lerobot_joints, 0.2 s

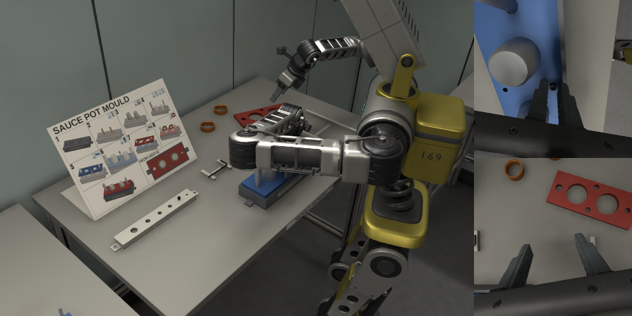R joints 63 74 -59 131 -118 87 66, 419 -303 185, 46 -10 -88, -21 -98 0, 60. L joints 85 9 -102 108 -99 79 -29, 310 -34 68, 0 0 -100, -76 65 0, 14. Torso joints 470. Base. Camera 76 1055 944, 28 -75 -60, -94 -35 1
{"right_j1.pos": 62.6, "right_j2.pos": 73.8, "right_j3.pos": -58.7, "right_j4.pos": 131.0, "right_j5.pos": -118.2, "right_j6.pos": 87.2, "right_j7.pos": 66.1, "right_grip.pos": 54, "left_j1.pos": 84.8, "left_j2.pos": 8.6, "left_j3.pos": -102.2, "left_j4.pos": 108.3, "left_j5.pos": -98.9, "left_j6.pos": 79.3, "left_j7.pos": -29.3, "left_grip.pos": 13, "t1.pos": 470.0, "forward.pos": 0.0, "left.pos": 0.0, "turn_left.pos": 0.0}

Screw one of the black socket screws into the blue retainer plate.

{"right_j1.pos": 62.6, "right_j2.pos": 73.8, "right_j3.pos": -58.6, "right_j4.pos": 131.0, "right_j5.pos": -118.2, "right_j6.pos": 87.2, "right_j7.pos": 66.1, "right_grip.pos": 54, "left_j1.pos": 83.1, "left_j2.pos": 9.0, "left_j3.pos": -100.7, "left_j4.pos": 108.3, "left_j5.pos": -100.1, "left_j6.pos": 80.9, "left_j7.pos": 0.5, "left_grip.pos": 13, "t1.pos": 470.0, "forward.pos": 0.0, "left.pos": 0.0, "turn_left.pos": 0.0}
